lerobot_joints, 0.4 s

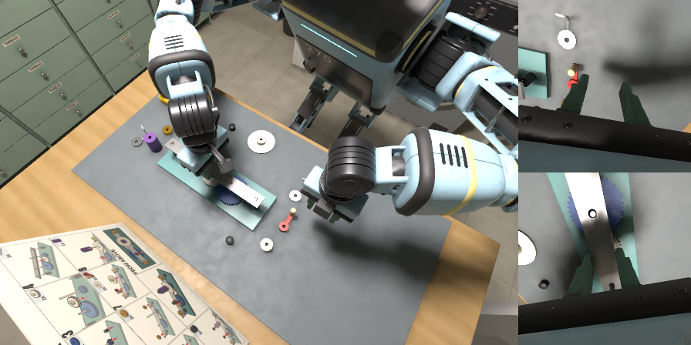R joints 136 6 -107 69 -69 82 140, 576 -10 85, 0 0 -100, 99 16 0, 31. L joints 147 51 -111 111 -75 84 65, 479 256 106, 0 0 -100, -16 99 0, 46. Torso joints 362. Base. Camera 713 291 676, -32 -32 -89, -70 72 0
{"right_j1.pos": 136.3, "right_j2.pos": 5.8, "right_j3.pos": -107.3, "right_j4.pos": 68.8, "right_j5.pos": -69.2, "right_j6.pos": 82.0, "right_j7.pos": 140.0, "right_grip.pos": 28, "left_j1.pos": 146.8, "left_j2.pos": 51.1, "left_j3.pos": -111.0, "left_j4.pos": 110.8, "left_j5.pos": -74.7, "left_j6.pos": 84.5, "left_j7.pos": 65.0, "left_grip.pos": 42, "t1.pos": 361.6, "forward.pos": 0.0, "left.pos": 0.0, "turn_left.pos": 0.0}

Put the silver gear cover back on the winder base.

{"right_j1.pos": 135.5, "right_j2.pos": 5.7, "right_j3.pos": -109.1, "right_j4.pos": 69.3, "right_j5.pos": -69.2, "right_j6.pos": 79.7, "right_j7.pos": 140.2, "right_grip.pos": 19, "left_j1.pos": 146.8, "left_j2.pos": 51.1, "left_j3.pos": -111.0, "left_j4.pos": 110.9, "left_j5.pos": -74.7, "left_j6.pos": 84.5, "left_j7.pos": 65.0, "left_grip.pos": 42, "t1.pos": 361.3, "forward.pos": 0.0, "left.pos": 0.0, "turn_left.pos": 0.0}
